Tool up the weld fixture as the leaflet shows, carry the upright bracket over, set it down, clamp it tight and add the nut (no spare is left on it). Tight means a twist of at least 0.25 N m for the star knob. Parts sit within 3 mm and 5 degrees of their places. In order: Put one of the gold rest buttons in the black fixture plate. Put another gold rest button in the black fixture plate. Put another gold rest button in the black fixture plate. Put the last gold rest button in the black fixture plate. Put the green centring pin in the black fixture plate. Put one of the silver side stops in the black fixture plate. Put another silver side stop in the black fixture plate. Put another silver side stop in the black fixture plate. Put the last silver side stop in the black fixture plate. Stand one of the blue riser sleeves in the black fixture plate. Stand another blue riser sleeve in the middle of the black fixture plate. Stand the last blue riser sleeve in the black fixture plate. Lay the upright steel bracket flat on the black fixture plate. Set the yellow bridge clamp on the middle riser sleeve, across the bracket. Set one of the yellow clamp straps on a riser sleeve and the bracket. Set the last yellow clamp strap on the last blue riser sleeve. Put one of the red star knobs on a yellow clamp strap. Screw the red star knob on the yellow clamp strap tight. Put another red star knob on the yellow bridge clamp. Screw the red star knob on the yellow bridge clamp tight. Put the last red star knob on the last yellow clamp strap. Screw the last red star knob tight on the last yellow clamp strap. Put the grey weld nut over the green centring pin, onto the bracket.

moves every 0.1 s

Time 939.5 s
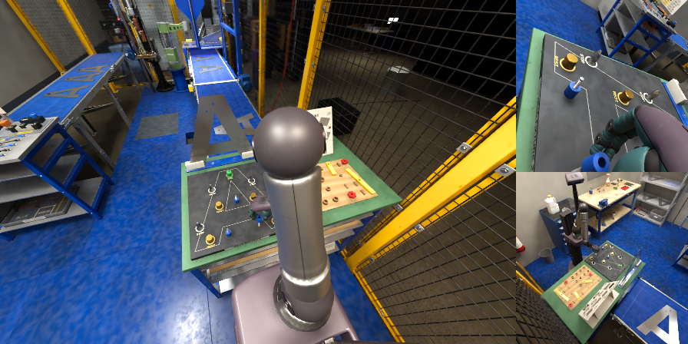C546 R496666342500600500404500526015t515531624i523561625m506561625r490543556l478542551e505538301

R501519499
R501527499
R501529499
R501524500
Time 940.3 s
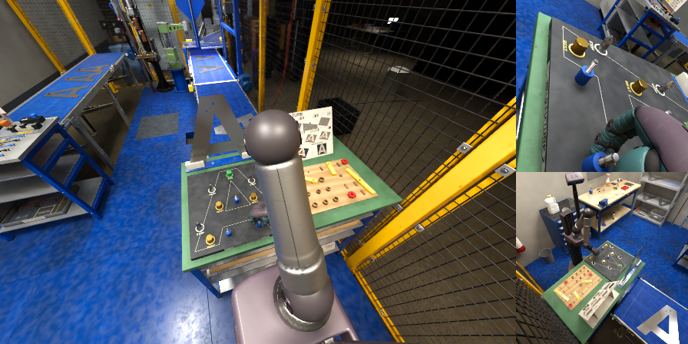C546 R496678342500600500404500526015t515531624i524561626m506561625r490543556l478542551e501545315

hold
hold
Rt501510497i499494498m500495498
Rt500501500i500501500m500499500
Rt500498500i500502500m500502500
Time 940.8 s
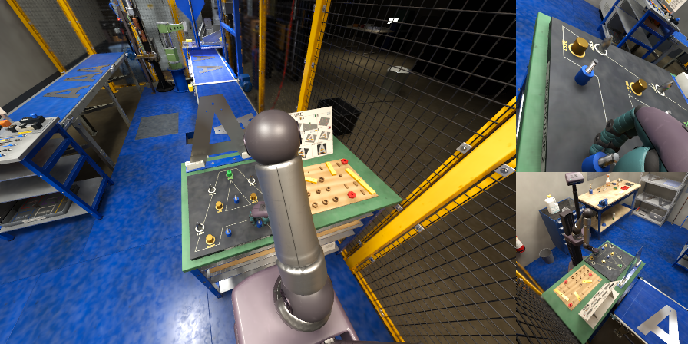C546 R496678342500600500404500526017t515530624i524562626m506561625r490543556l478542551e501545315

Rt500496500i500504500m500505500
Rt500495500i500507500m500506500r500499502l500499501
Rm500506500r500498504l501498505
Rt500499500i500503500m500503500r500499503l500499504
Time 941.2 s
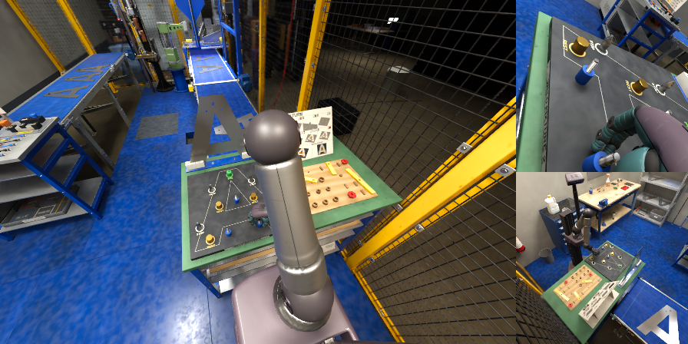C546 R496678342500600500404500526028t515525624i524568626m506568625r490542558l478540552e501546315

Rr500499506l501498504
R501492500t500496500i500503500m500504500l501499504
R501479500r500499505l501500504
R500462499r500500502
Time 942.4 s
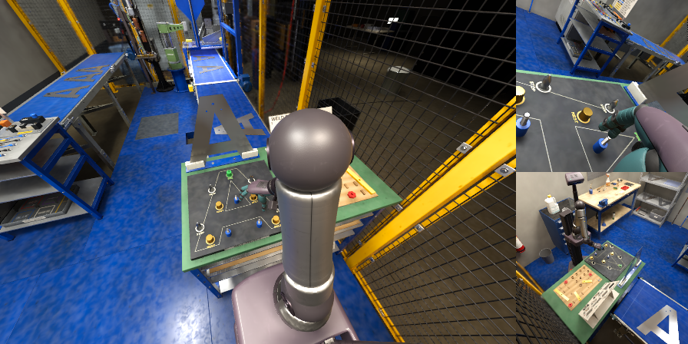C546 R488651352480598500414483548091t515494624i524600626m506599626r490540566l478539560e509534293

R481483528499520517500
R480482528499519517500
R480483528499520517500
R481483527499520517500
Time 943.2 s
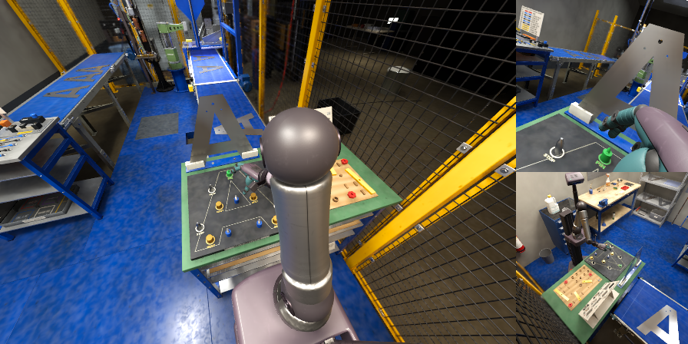C546 R473639372448585513454459579091t515494624i524600626m506599626r490540566l478539560e507536296

R480483526499520517500
R480483527499520517500
R479483526499520517500e485504502
R479483527499520517500
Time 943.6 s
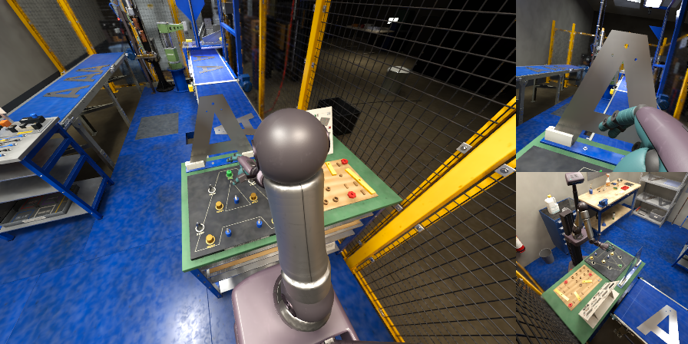C546 R466633381437574525481454587091t515494624i524600626m506599626r490540566l478539560e504537297

R479483526499519516500
R479484525499519517500
R480484525499519517500
R481485524499519517500
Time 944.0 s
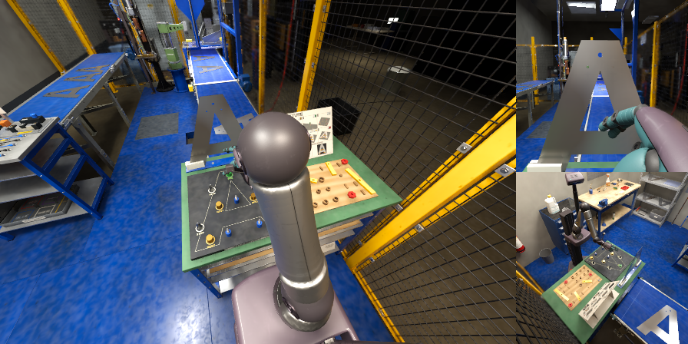C546 R458628390431562538508455589091t515494624i524600626m506599626r490540566l478539560e499538298

R481486523499519517500
R482487522499519518500
R483488521499519519500
R484489521499518519500
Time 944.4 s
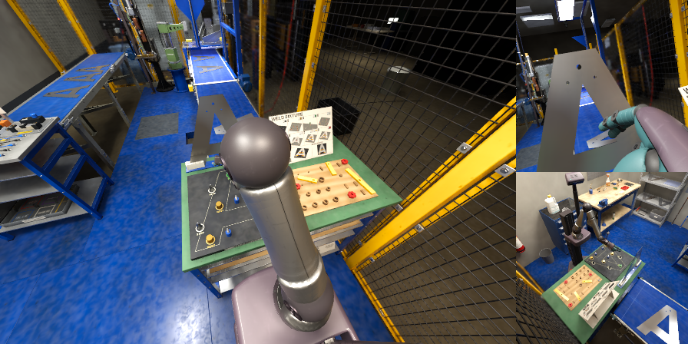C546 R452623399430548552535460585091t515494624i524600626m506599626r490540566l478539560e493541299

R485491520499518519500
R485492519499517519500
R486493518499517520500
R487493517499517520500e477513502
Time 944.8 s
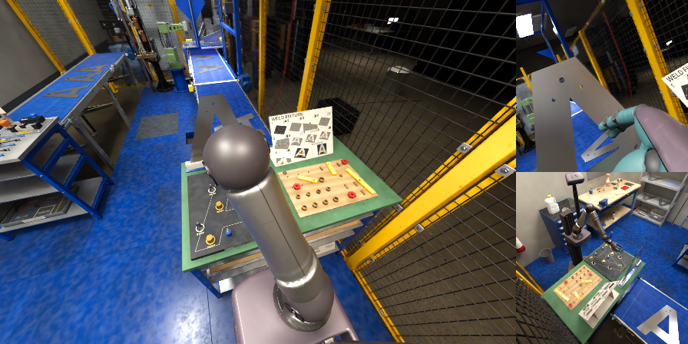C546 R447620406432534565559472576091t515494624i524600626m506599626r490540566l478539560e486544300

R488494515499516520500
R489495514499516520500
R489495514499516520500
R489495515499516520500
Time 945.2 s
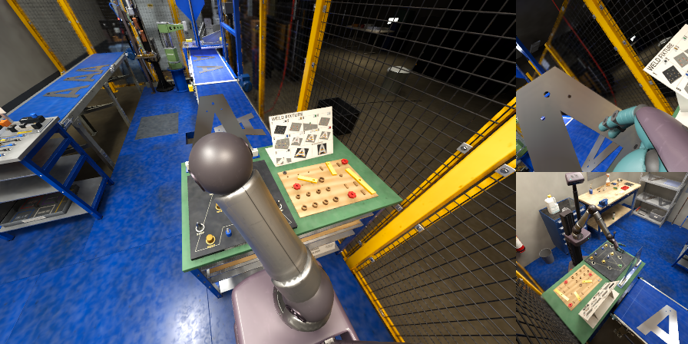C546 R443617412439520577576488564091t515494624i524600626m506599626r490540566l478539560e479548301

R488496514500515520500
R488495514500515521500
R488496514500516521500
R489495515499516521500
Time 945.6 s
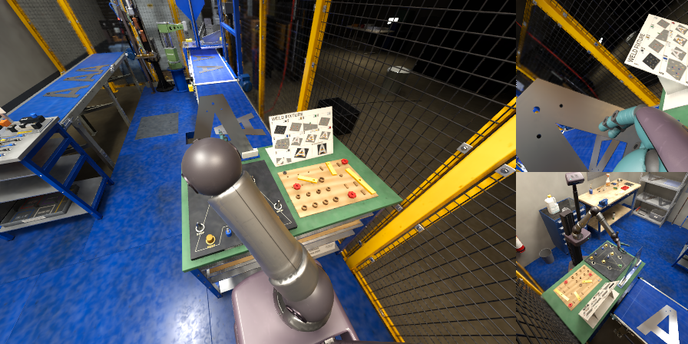C546 R439616417450507586586507550091t515494624i524600626m506599626r490540566l478539560e475553304

R489495515499516520500
R487495521499514519500
R484495530500513517500
R484495538500510514500
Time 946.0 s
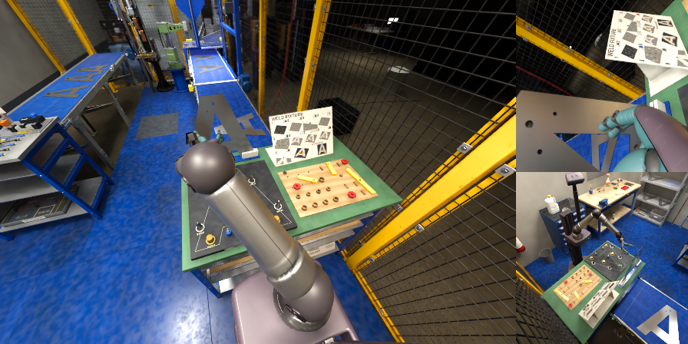C546 R435614424464499593590527535091t515494624i524600626m506599626r490540566l478539560e471559310

R486496539
R491497531500503505500
hold
R499498507
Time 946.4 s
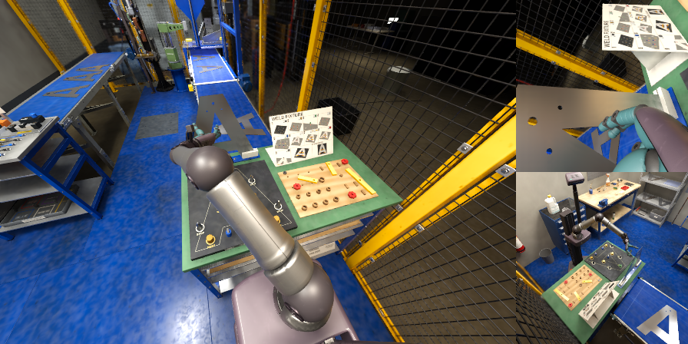C546 R431613435470496595589534529091t515494624i524600626m506599626r490540566l478539560e469567317

hold
hold
hold
R498499511499500499500
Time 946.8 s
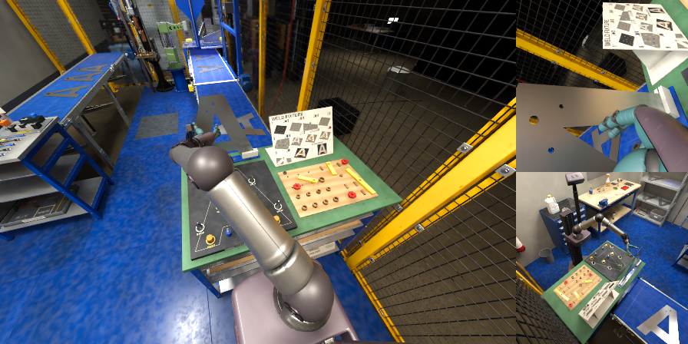C546 R431613436470496595589534529091t515494624i524600626m506599626r490540566l478539560e469567317

R495499522
R492500531
R492499532499500500500
R493498529
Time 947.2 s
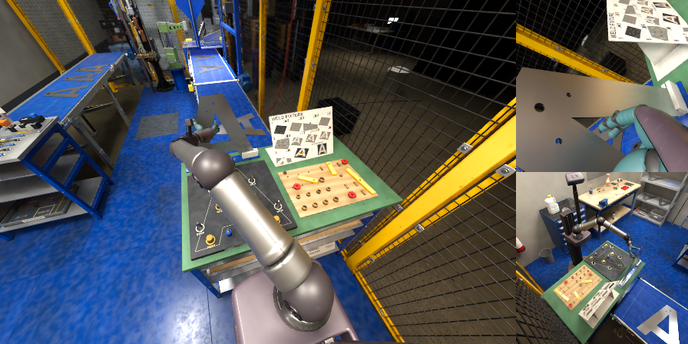C546 R428613445471498596590534528091t515494624i524600626m506599626r490540566l478539560e468574323

R495496526
R499492518
R502488511t500505500i500496500m500496500
R505485504
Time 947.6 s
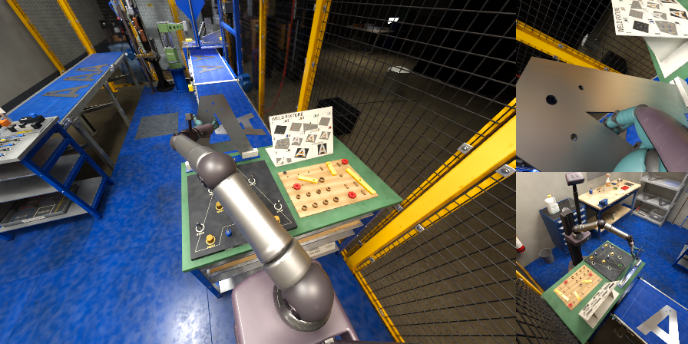C546 R427611451470498595590534528085t515497625i524597626m506597626r490540566l478539560e469580328

R506485501m500496500
R505489500t500503501
Rt500511501i499495501m500494500r500500498l501500498
Rt501518501i499492501m500491500r500500497l501500497
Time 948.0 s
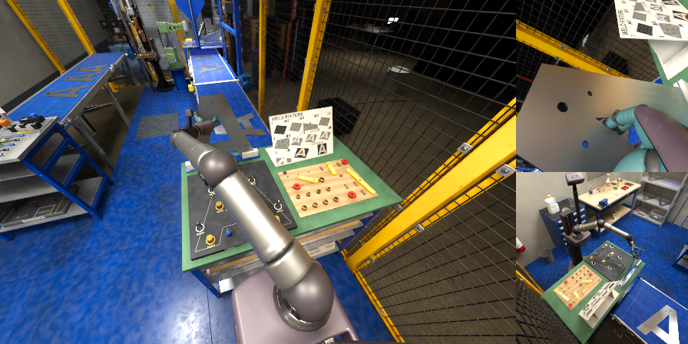C546 R428608452470498595590534529075t515503625i524594626m506592626r490540565l479539559e470579328

Rt500504500i500499500m500498500r501500500l501500500
Rt501518500i500490501m500493499r500500499l500500499
Rt502534497i499481501m500486498r500500497l500500498
Rt502539494i499478500m500484497r500500497
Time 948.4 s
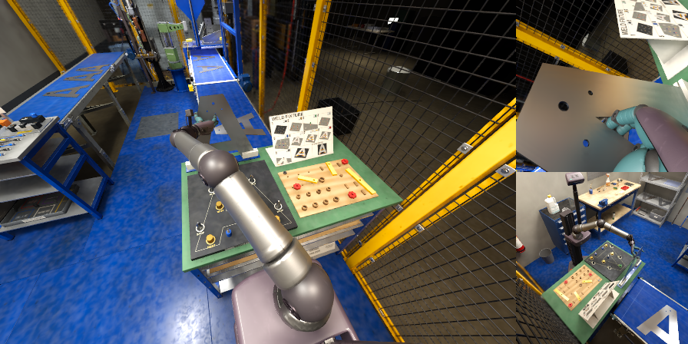C546 R428608452470498595590534529065t515508625i524593626m506583625r490540563l479539556e470578328

Rt503541491i498474498m500485497r500500497l501501498
Ri498474498r500500497l501501498
Rl500501498
Rt502538492i499478499r500501497l500500498
hold
Rr500501498l500501498
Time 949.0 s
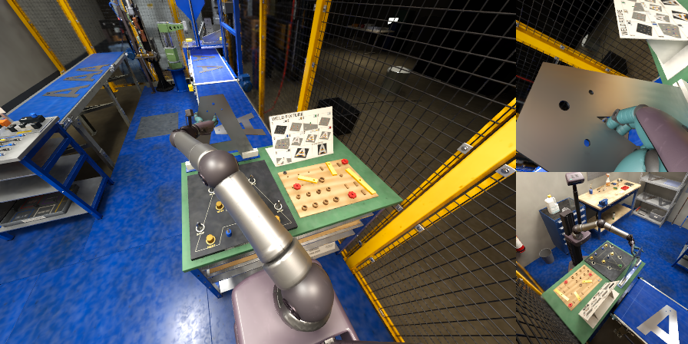C546 R428608452471498596590534528060t515510624i523589625m507581624r490541558l479541553e470579328

Rt502537493i499479500m499489498
R502499501t502535494i499480500r499501498
R500497505498500499500
R499494506
R499488505
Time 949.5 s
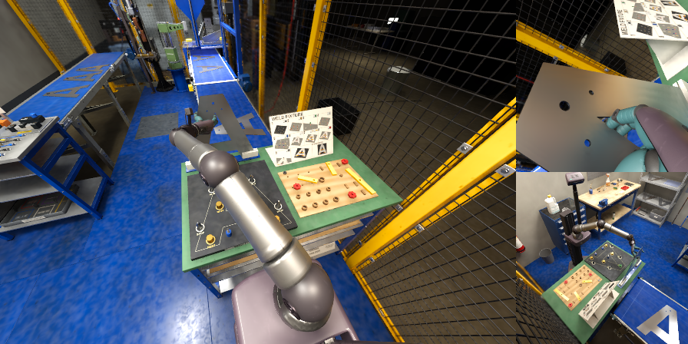C546 R427607453471499596590534527060t515510624i523590625m506581624r490542556l478541551e470580329

R501483501
R501478499
R501479497
Rt505531495i501481500m501490498r500501499l500500499
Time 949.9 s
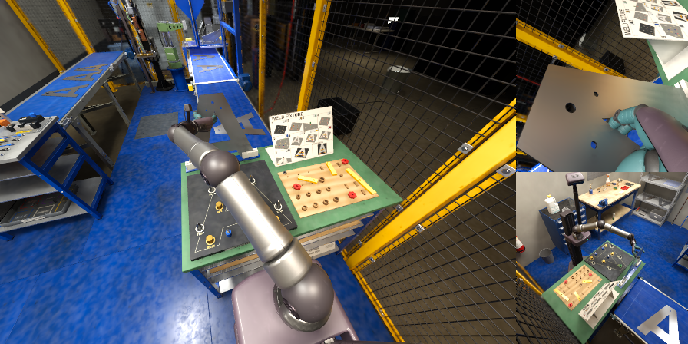C546 R427604453471500596590535527058t512513623i520591625m505581624r490542556l478541551e471579328

R502486497t505529496m501490499
R503489498i502481501
R503491499500500497500t504528496
R503491499500500496500
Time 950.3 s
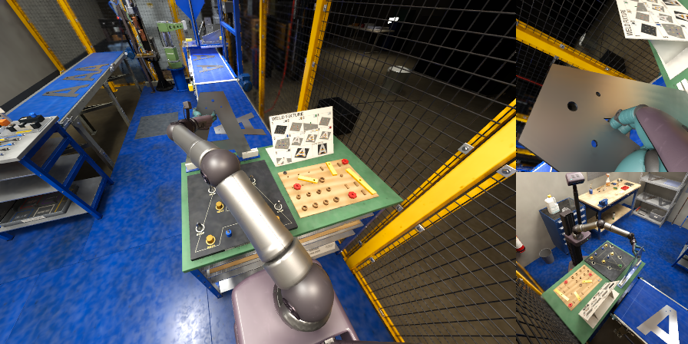C546 R427602453471499596589536527059t513513624i519593624m506582624r490543555l478541551e471579328

Rt504529495
R502494498499500496500
Rt503530495i504478501m500488498
hold
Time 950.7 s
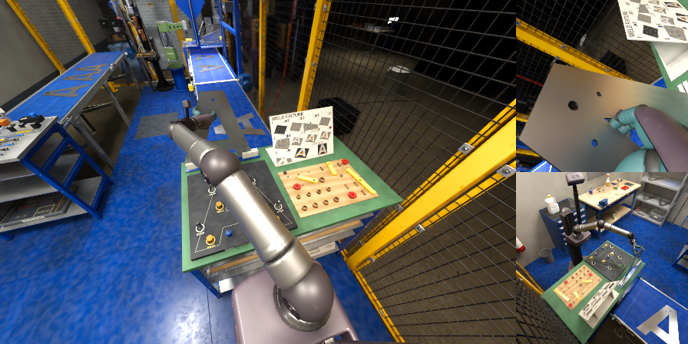C546 R427601453471500596590535527059t514514624i519593624m505582624r490543555l478541551e471579328

hold
R501485498501500495500
R499475497501500494500
R497466497501500493500
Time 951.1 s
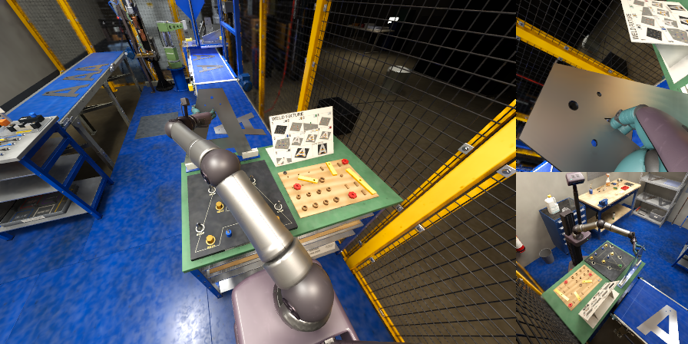C546 R426599453471500596590533528059t515514624i518593624m505582624r490543555l478541551e471578328

R497462496501500493500
R499459493t503529495i504479500m501489498e498498496
R503458488
R509465474500499496500
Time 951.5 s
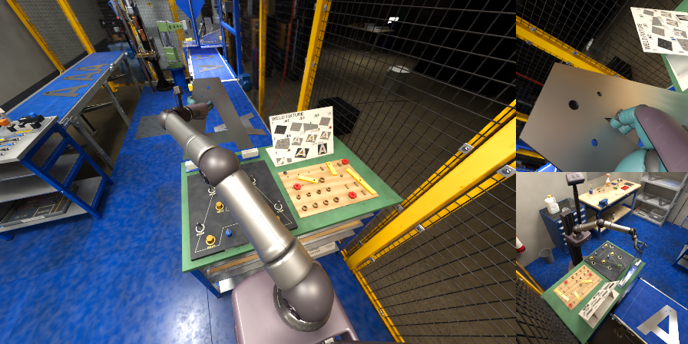C546 R425586451471501596591530528058t515514624i519592624m505582624r490543555l478541551e471576327

R516476459t502527496i504480501m501490499
R521487448
R523491443t501525497i504482502m500491499
R524493441t501524497
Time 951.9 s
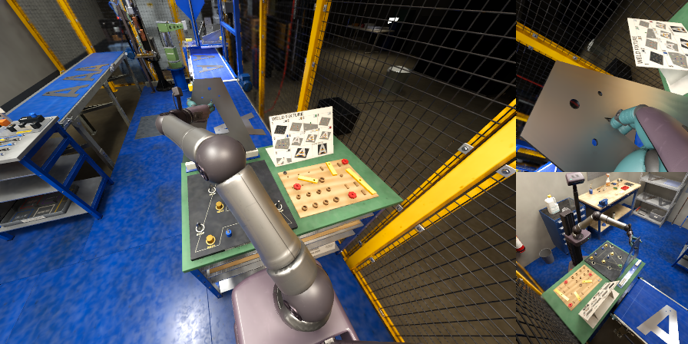C546 R431583436470501595591530529059t516514624i518593624m505582624r490543555l478541551e477559315

R523494441500501496500t501525497e517462459
R523494441t502528496i504479501m501489498e518467460
R523494442t502531494i504477500m501488497e519470462
R523494442t502533493i504476500m501487497e522473464
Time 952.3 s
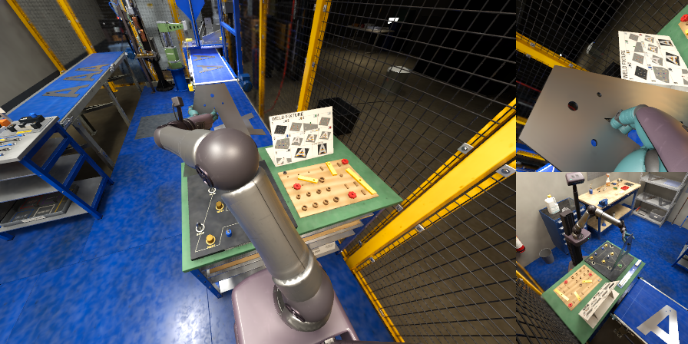C546 R437583417470501595591529528058t516514624i518593624m505581624r490543555l478541551e483547302

R523495442t502532494m501488498
R523495442t502530495i504478501
R523495442
R523495441t502529495i504479501m501489499
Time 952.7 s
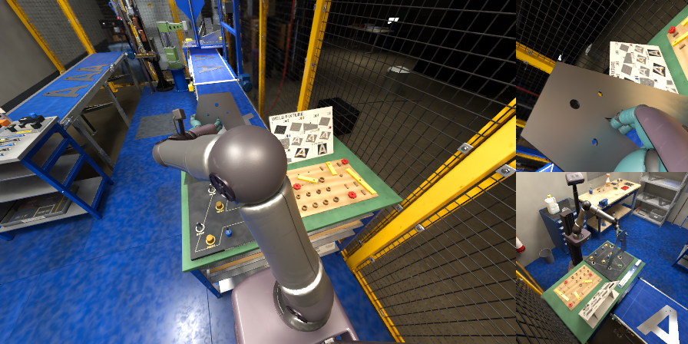C546 R444583398470501595591529528058t516514624i518593624m505582624r490543555l478541551e492539290

R522495441t501528495i504479501
R522495441
R522496442
R522496442
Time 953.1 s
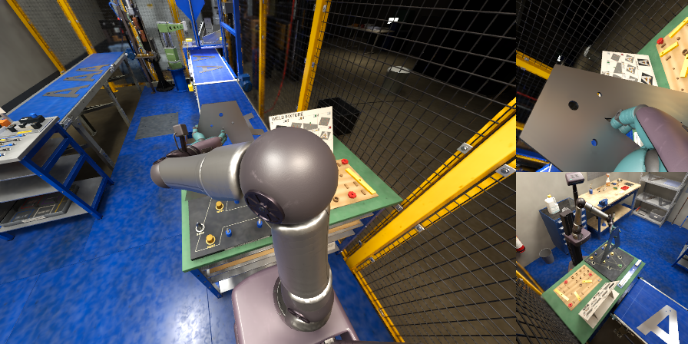C546 R451583380470501595591529528058t516514624i518593624m505582624r490543555l478541551e502533281

R522496442
R521496442501500496500
R521496442
R522496442
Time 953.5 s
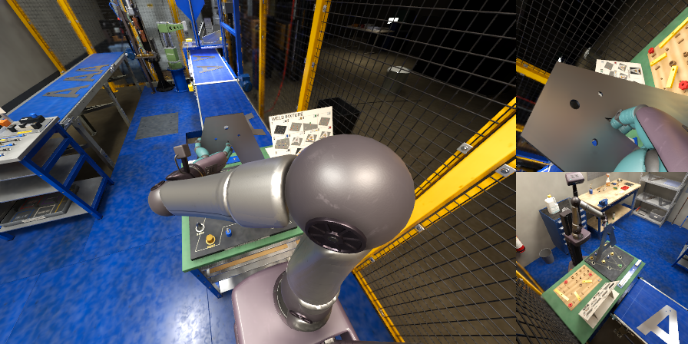C546 R458583361470501595591528529058t516514624i518593624m505582624r490543555l478541551e513531274

R522496441
R522496441
R521496441
R521498442
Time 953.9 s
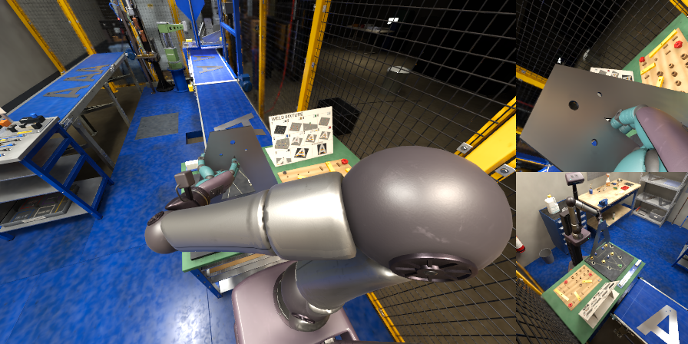C546 R464583342470501595591528529058t516514624i518593624m505582624r490543555l478541551e524530270

R520501445
R517510455t501527496i504480501m500489498
R513518467
R508526480
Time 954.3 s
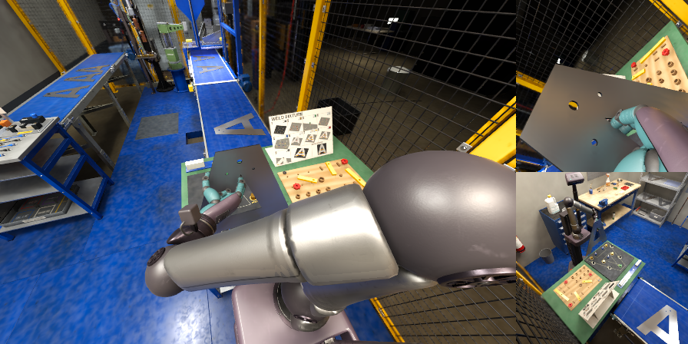C546 R469587329470500595591529529059t516514624i518593624m505582624r490543555l478541551e529531269

R504527489
R502520495
hold
hold
